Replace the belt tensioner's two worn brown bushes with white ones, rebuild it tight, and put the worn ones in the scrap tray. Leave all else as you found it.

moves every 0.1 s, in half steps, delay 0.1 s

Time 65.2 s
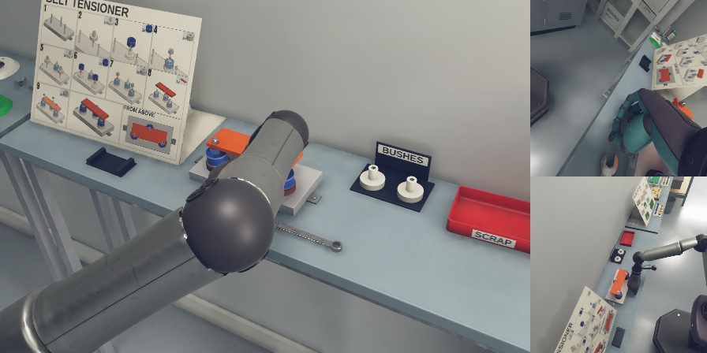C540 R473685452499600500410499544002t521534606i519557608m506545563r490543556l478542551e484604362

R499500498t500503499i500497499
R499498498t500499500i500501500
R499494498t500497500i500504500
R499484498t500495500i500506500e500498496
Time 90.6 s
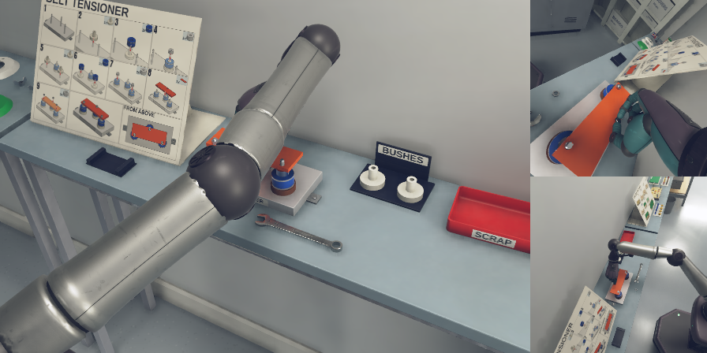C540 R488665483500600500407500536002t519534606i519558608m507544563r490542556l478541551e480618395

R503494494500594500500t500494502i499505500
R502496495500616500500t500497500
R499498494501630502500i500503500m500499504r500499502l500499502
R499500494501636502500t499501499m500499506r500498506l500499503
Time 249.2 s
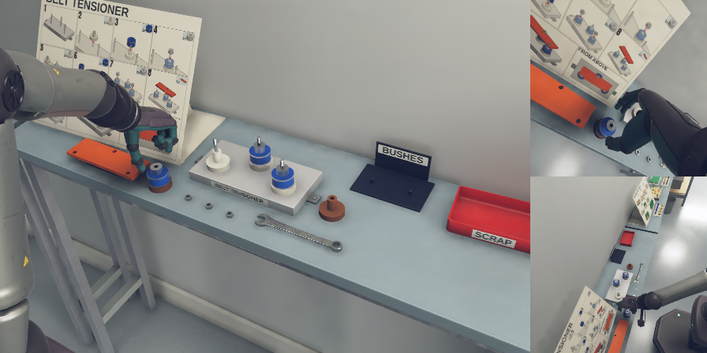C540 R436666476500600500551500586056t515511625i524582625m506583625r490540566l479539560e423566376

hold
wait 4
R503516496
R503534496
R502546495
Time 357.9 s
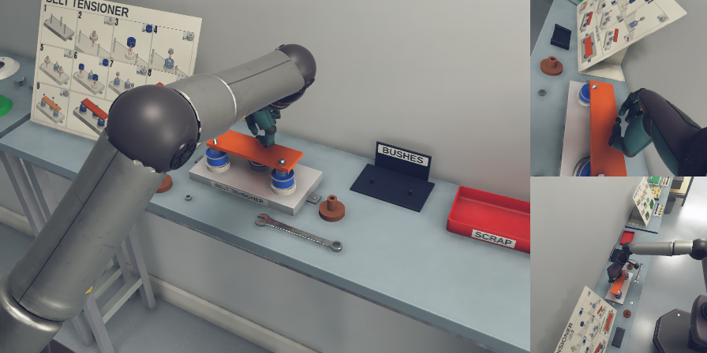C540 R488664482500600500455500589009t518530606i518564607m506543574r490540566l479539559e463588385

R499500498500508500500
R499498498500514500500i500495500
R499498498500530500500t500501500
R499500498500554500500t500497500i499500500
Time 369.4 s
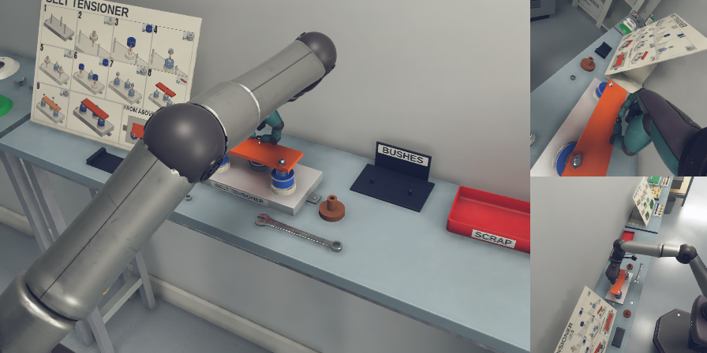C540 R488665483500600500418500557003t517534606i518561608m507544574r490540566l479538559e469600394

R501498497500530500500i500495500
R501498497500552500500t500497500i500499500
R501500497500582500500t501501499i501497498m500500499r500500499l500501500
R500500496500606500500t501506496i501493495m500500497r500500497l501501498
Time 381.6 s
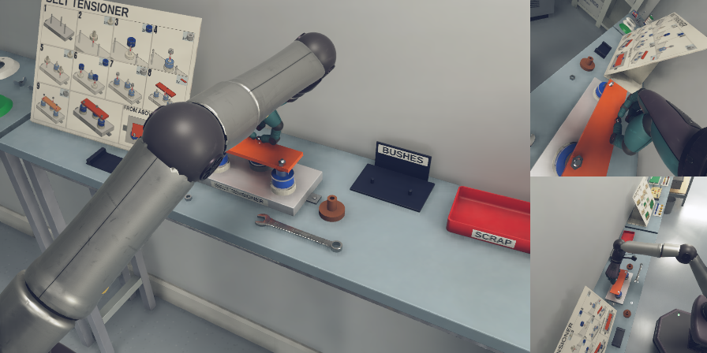C540 R488665483500600500418500558003t517534606i518560608m506544574r490540566l479539559e469599394

R499498498500554500500t500498500i500499499
R500500496500582500500t501503498i501496497m500500499r500500499l500501499
R502498495500606500500t501509496i501494496m501500497r500500497l500501498
R502498495502622499500t502511495i502491495l501500497
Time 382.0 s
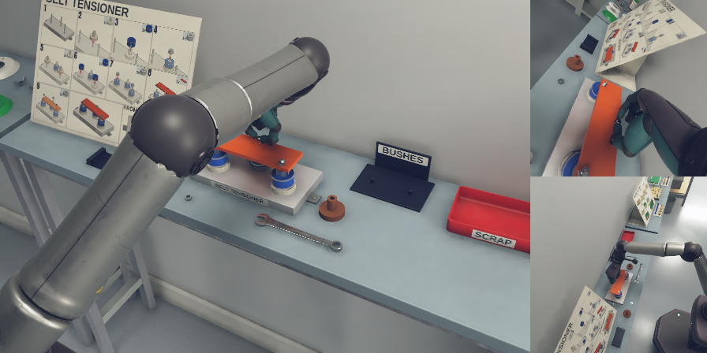C540 R488665483500600499440501580003t517533606i519558608m506544573r490540565l479539558e464590388

R499500494502630499500m500500497r500500497l501501497
R499500494502630499500t502511495i502489494m500500497r500500497
R496500493502628499500t501511495m500500497r500500497l500500498
R495500496502622499500m500500497r500500497l500500498
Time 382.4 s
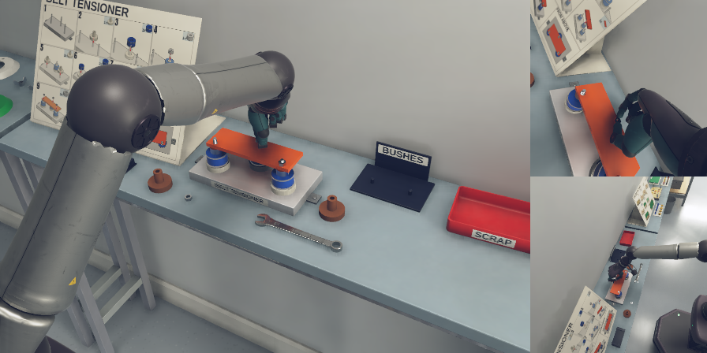C540 R489665482500600499497501600002t518534606i520558608m506544570r490540562l479540555e452579385

R495500496502616499500
R495500496502610499500m500500497r500501497l500501498e347498579
R494500497501608497500
R495500498499610498500t502510495m500500497l500501498
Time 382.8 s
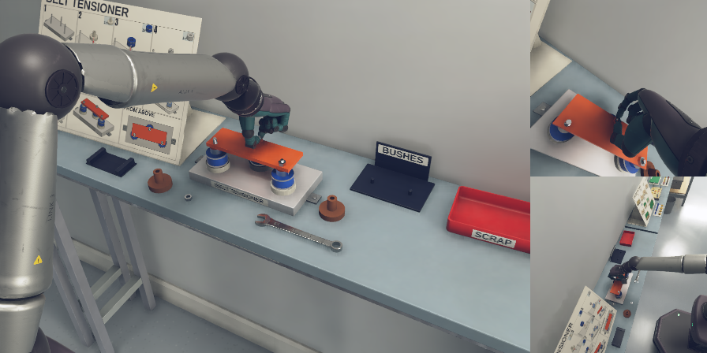C540 R489665482499600500559501581002t517534606i521558608m506544566r490540559l479540553e430574393

R495500498499618498500m500501498r499501499
R495498498498624496500
R494498501498630496500
R494498501498630496500m500500499r500501499
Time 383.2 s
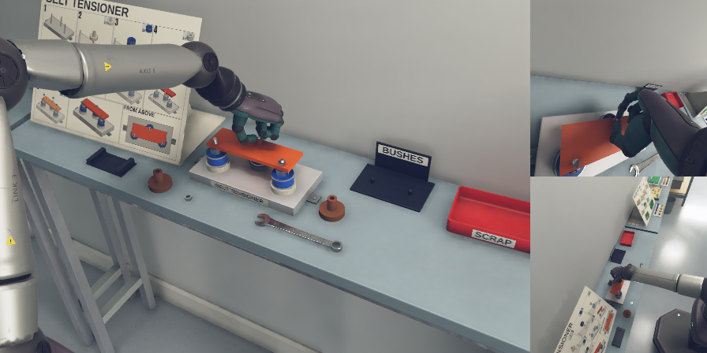C540 R488665481498600500595502531003t518534606i521558608m506545563r490541557l478541551e409581408

R495498503498624496500
R495498503498612496500
R494500501497590499500
R496500500497566499500
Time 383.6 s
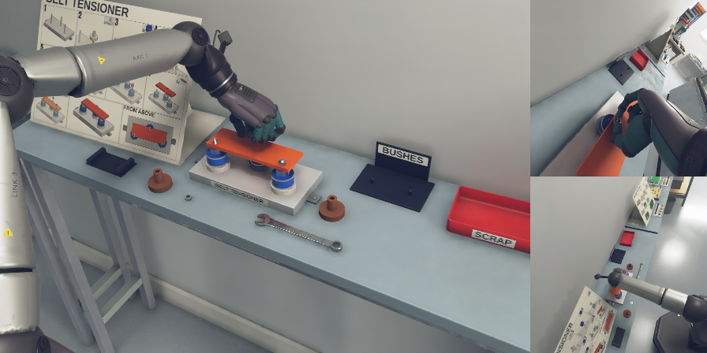C540 R488665481500600501593501463002t518534606i521557608m506545563r490542556l478541551e404596423

R496500500498540501500
hold
hold
hold
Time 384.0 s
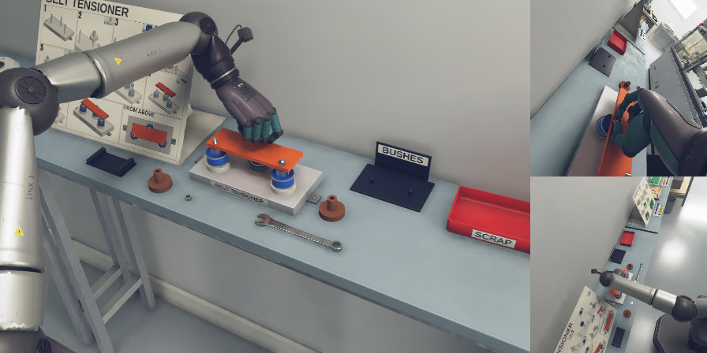C540 R488665481500600500578500438002t518534606i521557608m506545563r490542556l478541551e408604428

hold
R498498501500494500500t502508496i500491495r500501500
R498496501500484500500t501503499i500497499
R498496501500462500500t500499500i500501500r500499500
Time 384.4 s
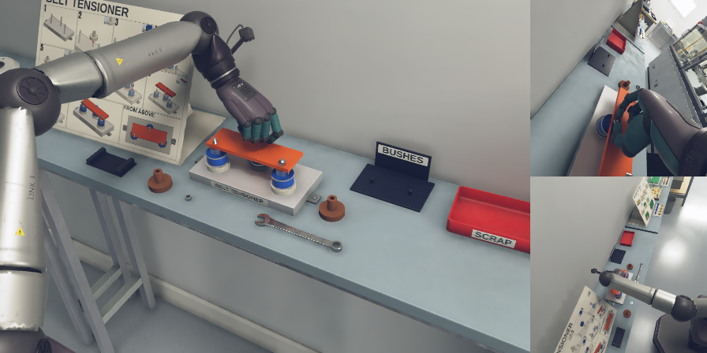C540 R488665481500600500579500439002t518534606i521557609m506545563r490543556l478541551e408603428

R500494500500436500500t500496500i500503500r500499500
R499496498500406500500t500494500i500506500
R501498497500384500500t500497500
R500498496500370500500t500499500i499504499m500499505r500499502l500498502
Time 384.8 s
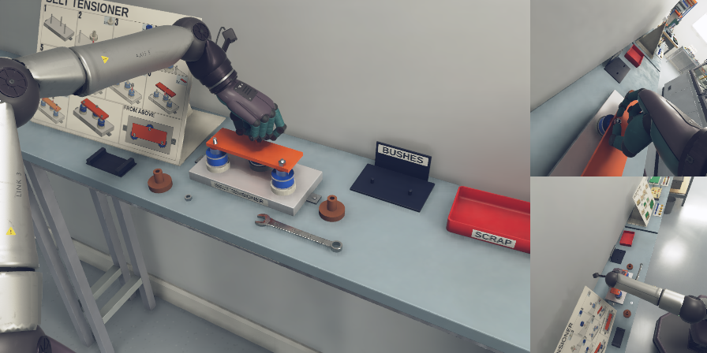C540 R488664482499600500595501470008t518530606i521562608m506545563r490542556l478541551e404597423

R501500497499364498500i498502499m500498507r500499506l500498505
R499500498501366497500m500499509l500500504
R499498498501370497500i498500500m500500506l501500503
R500496500504378498500m500501504r500500502
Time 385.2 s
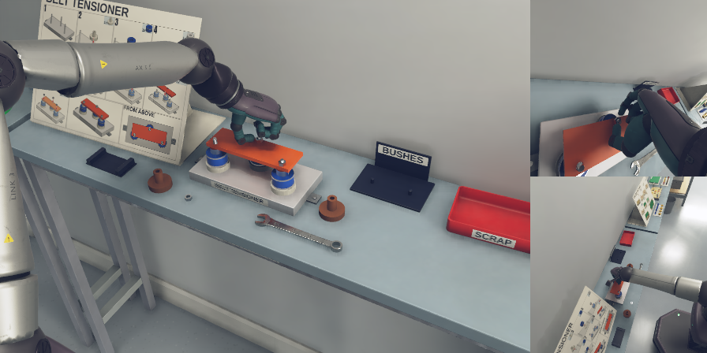C540 R488666482498600499587502549009t518530606i518564608m506543572r490541562l478540556e413578404

R500492500504384498500r500500502l500500502
R501492502504388498500r500500502l500500502
R501490502504386498500m500500501r500500502
R501490502504382500500r500500502l500500502
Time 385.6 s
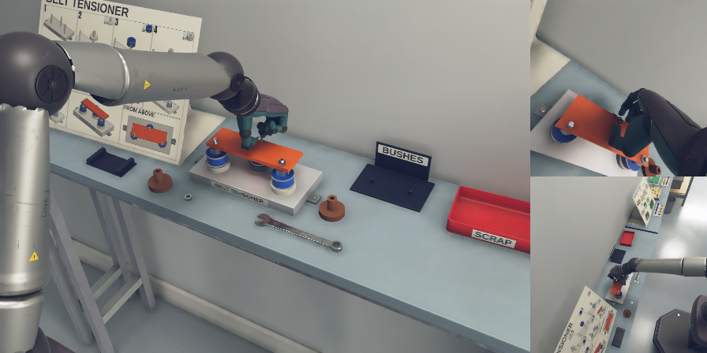C540 R488666482500600498542502591009t518530606i518564608m506544573r490540564l478540558e435574391

R503490501505374502500
R503490501504368503500
R503492501504362503500l501499501
R502494499504362503500
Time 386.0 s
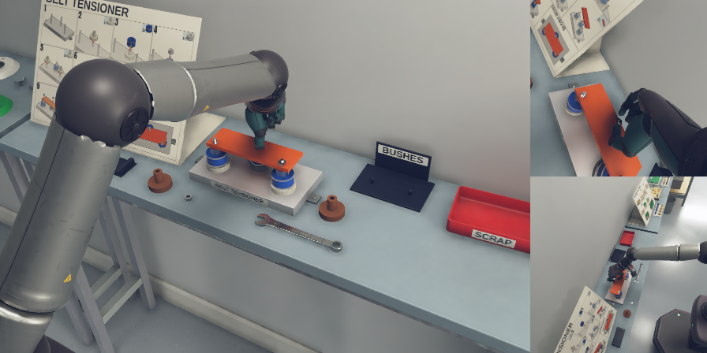C540 R488665483501600498474502596009t518530606i518564608m506544574r490540566l478539559e456583386

R501498497504372503500
R503504496502390504500
R500504496502422504500
R500504496
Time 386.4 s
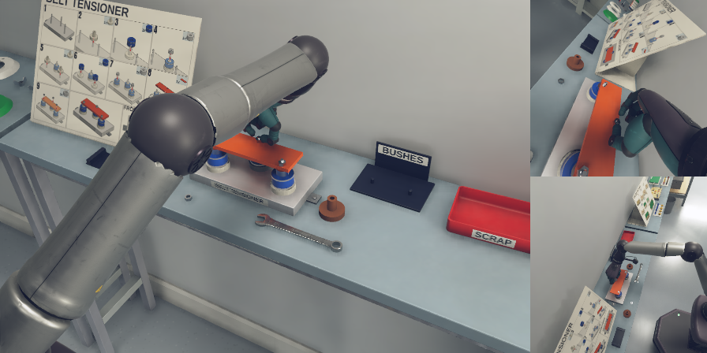C540 R488665483501600500425501566009t518530606i518564608m506544574r490540566l479539560e467595391

hold
hold
hold
R499500498500498500500
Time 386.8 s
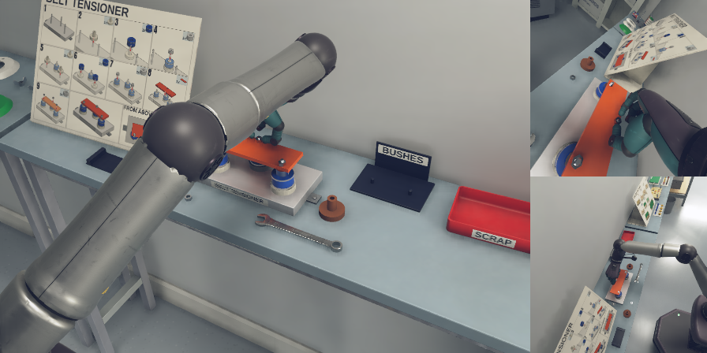C540 R488665483500600500417500556009t518530606i518564608m506544574r490540566l479539560e469600395

hold
hold
R499498498500502500500t500505500i501495500
R499498498500504500500
R499498498500508500500i501495500
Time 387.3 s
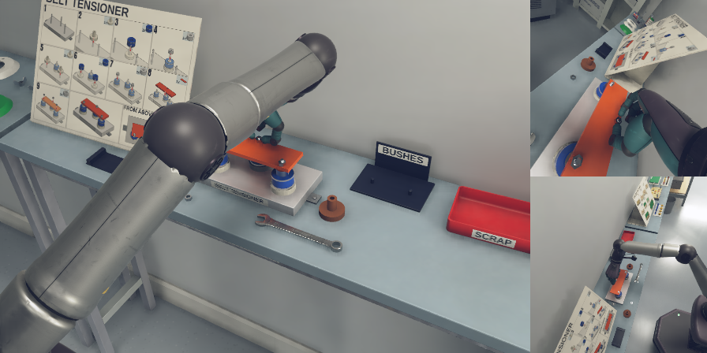C540 R488666483500600500417500556006t518532606i518562608m506544574r490540566l479539560e469600395

R499498498500514500500i500495500
R499498498500532500500t499496500i500495500
R501498497500552500500t500499499i500498499l500500499
R501500497500582500500t501505497i501496496m500500498r500500498l500500498e456426456
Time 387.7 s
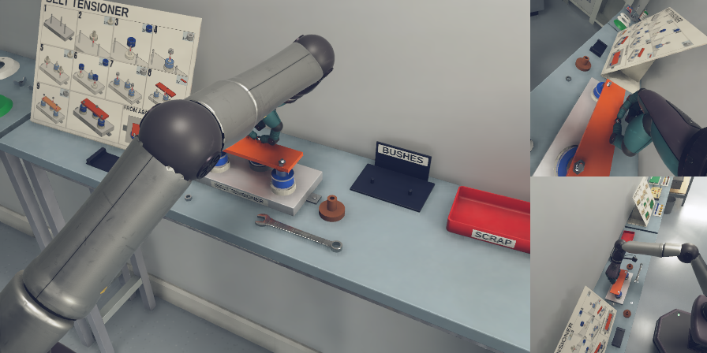C540 R488665483500600500426500567004t517532606i518557608m506544574r490540566l479539560e468596392

R502498495500606500500t501510496i502492495m500500497r500500497l500500497
R502498495500622500500i502491495m500500497l501500497
R499498494502630499500t501510496i502489494m500500497r500500497
R499500494502630499500i502488494m500500497r500500497l501501497
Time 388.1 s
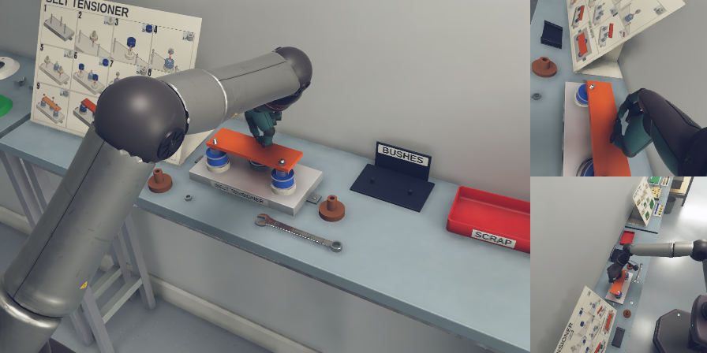C540 R488665483500600499470501595002t518534606i519558608m507544571r490540563l479539557e460586387

R497500495501628497500m500500497
R495502496502622499500t501510495m500500497r500500497l500500498
R495502496502616499500m500500497l500500498
R495500496502610499500m500500497r500501497
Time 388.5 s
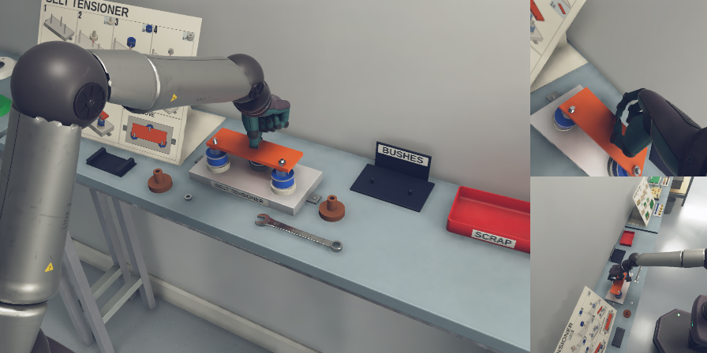C540 R488666482499600499539501592002t517534606i522557608m507544567r491540560l479539554e440575388

R496500497499608498500
R496500497499610498500i498489493m500501497l500501499
R496500497498618496500r499501499
R496498497498626496500
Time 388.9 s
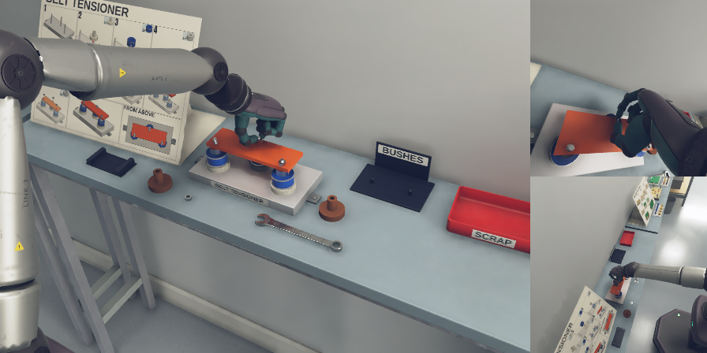C540 R488666482498600500588502547002t518534605i518558608m507545563r490541557l479540552e413578404

R496498497498630496500
R496498497498630496500r500501499l500501499
R495498498498624496500
R495498498498612496500
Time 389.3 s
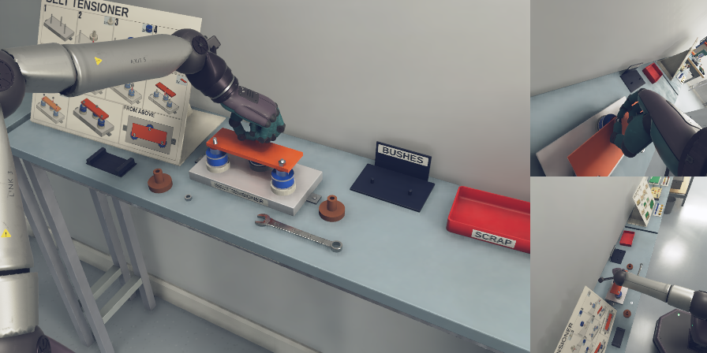C540 R488665482498600501599502487002t518534606i518558608m507545563r490542557l478541551e404589416

R496498500498590496500
R496498500497566499500
R497498499498540501500
hold
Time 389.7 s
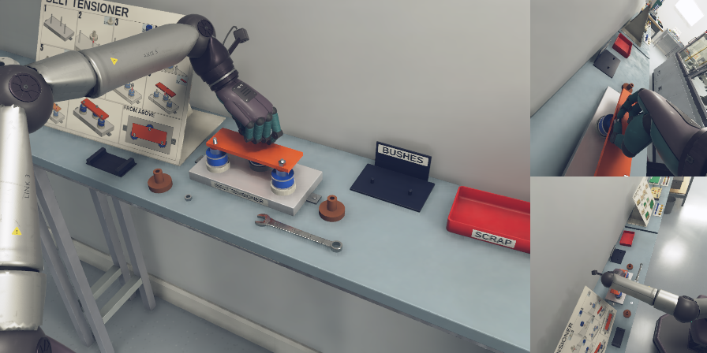C540 R488665482500600500581500442002t518534606i518558609m507545563r490542556l478541551e406602426

hold
hold
hold
R497496499500494500500t501507497i502491495
R497496499500484500500t500502499i500497498
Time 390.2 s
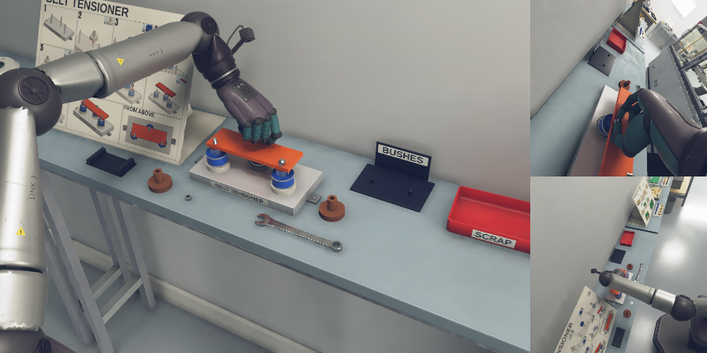C540 R488665482500600500578500437002t518534606i518558609m507545563r490542556l478541551e408604428

R499494498500462500500t500499500i500501500
R499494498500438500500t500496501i500503500
R501494497500408500500t500494502i500505500
R501498497500384500500t500497500i499504500
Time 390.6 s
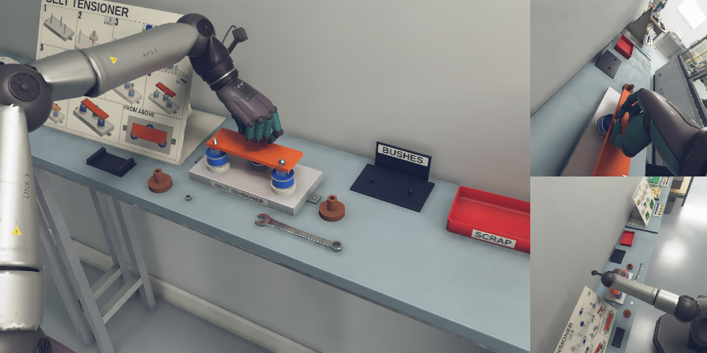C540 R487665482499600500587501451004t518533606i518559609m507545563r490542556l478541551e406600425

R503498496500370500500t500499499i499504499m500499504r500500503l500500502
R501500497502364499500m500499506r500499504l500499503
R501500497502366499500i500501499m500500507r500497504l501498506
R499498498504370498500m500500506r500499505
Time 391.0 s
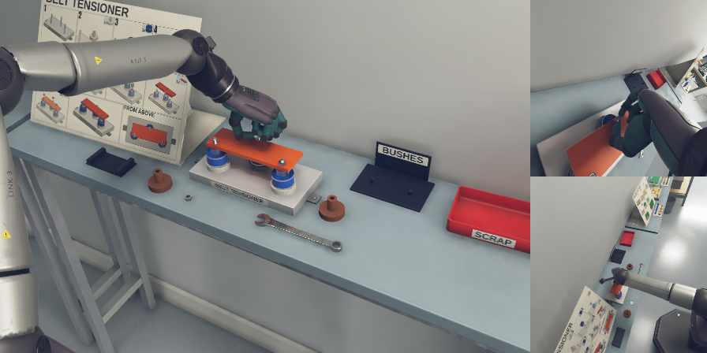C540 R488665482498600499597502524009t518530606i517565608m507544567r490542559l478541553e409581408

R499496498504378498500m500500505r500499505l500500503
R502492499504386498500r500500504l500500502
R502492499504388498500m500500502l500500502
R503490501504386498500
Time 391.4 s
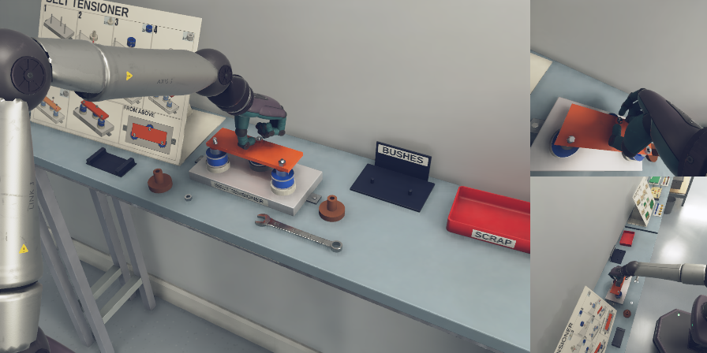C540 R488666482498600498567502574009t518530606i518565607m507544573r490540565l478540558e424575397

R503490501504382500500r500500501
R503490501505376502500e638546456
R503492501505370502500
R501492502506364503500
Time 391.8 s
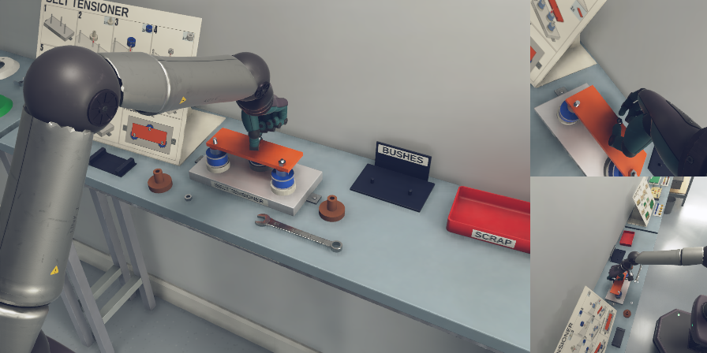C540 R488665482501600498501502600009t518530606i518565607m507544574r490540566l478540559e451579386

R500494500505362504500
R501498497502372504500
R502504495502390504500
R502506495501422502500
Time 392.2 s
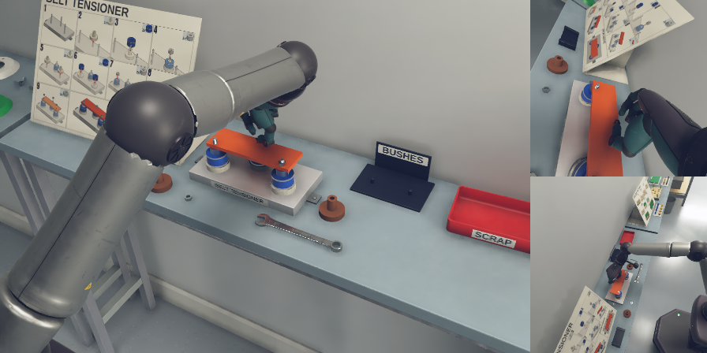C540 R488665483501600500440501580009t518530606i518565607m507544574r490540566l478540559e464591389

hold
R500502496
hold
hold
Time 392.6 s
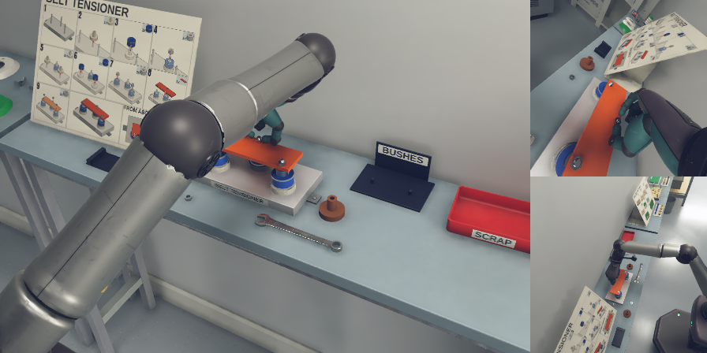C540 R488665483500600500417500556009t518530606i518565607m507544574r490540566l478540559e468600395

hold
Rt500504500i501495500
R499498498500504500500
R499498498500508500500
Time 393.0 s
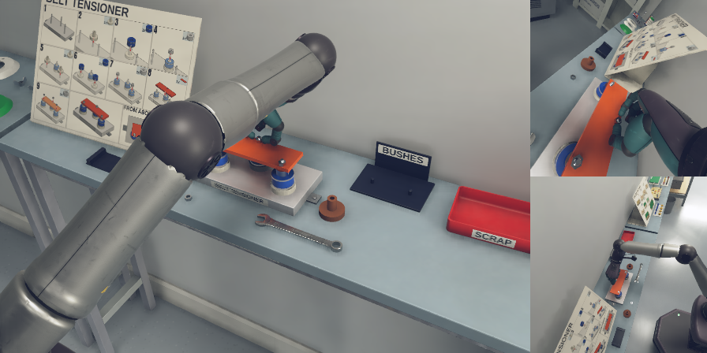C540 R488666483500600500417500556006t518532606i518562608m507544574r490540566l478540559e468600395

R501498497500514500500t499502500i500495500
R501498497500530500500
R501498497500552500500t500497500i500498500
R501500497500582500500t501501499i501497498r500500499
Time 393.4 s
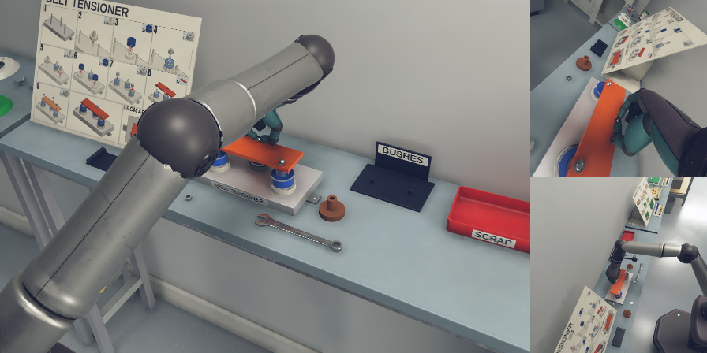C540 R488665483500600500426500567003t517533606i518558608m507544574r490540566l478540559e467596392

R500500496500608500500t501503498i501496497m500500497r500500497l500500498
R502498495500624500500t501505498i501495497
R499498494502630499500t500506498i501494497m500500497r500500497l501500497
R499500494502630499500i501493497m500500497r500500497
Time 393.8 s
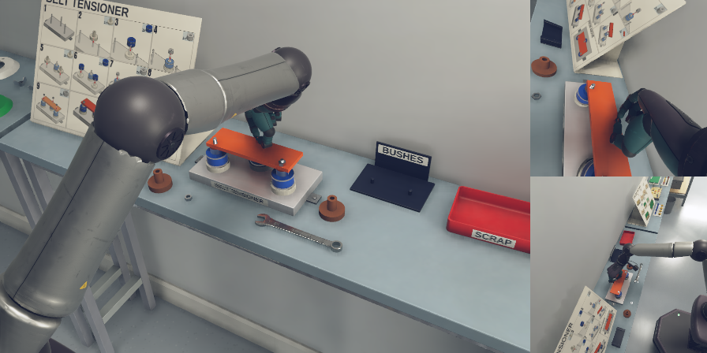C540 R488666483500600499470501596002t518534606i519558608m507544571r490540563l478540557e460586387

R497500495502628499500t500506498m500500497l501501498
R497500495502622499500t501507497i502492496m500500497r500501498l500500498
R497500495502614499500
R495500496502610499500t501508497i502490495m500500497r500501498l500500498
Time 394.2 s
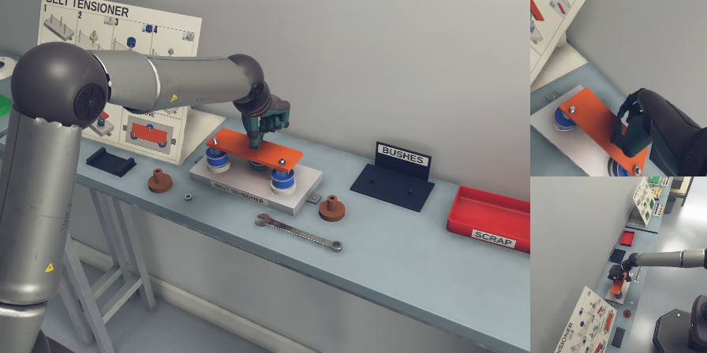C540 R488666482499600499539501592002t517534606i519558608m507544568r490540560l479540555e440575388

R495500496501608497500e350520589
R495500498499610498500t501509496i501489494m500501498r500501498l500501498
R495500498498618496500
R495498498498624496500m500501498r499501498
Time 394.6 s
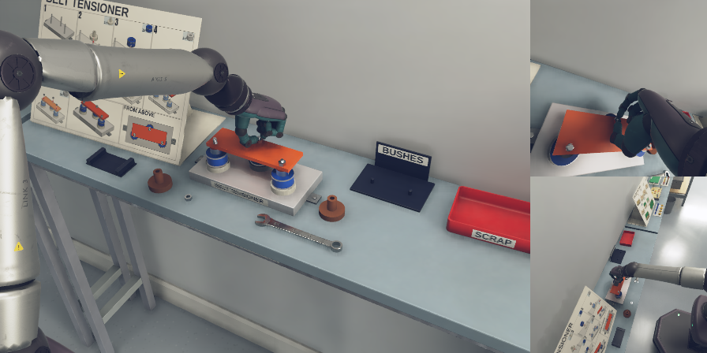C540 R488666481498600500588502547002t518534606i520558608m507545565r490542558l478541552e413579404

R496498500498630496500t501510496l500501499
R496498500498630496500
R494498501498624496500
R494500501498612496500i501489493r500501499l500500499
